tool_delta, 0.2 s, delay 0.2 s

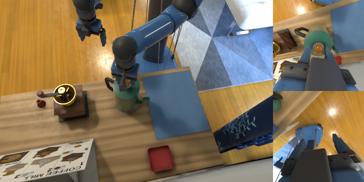R -183 770 614, 0 100 0, -96 0 28, 94. L -23 734 376, 0 100 0, 97 0 -25, 47. Base. Camera 1739, 2 91 42, 100 -2 0

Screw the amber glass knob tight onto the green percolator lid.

R500500500 L500500499500500413500 B500500500
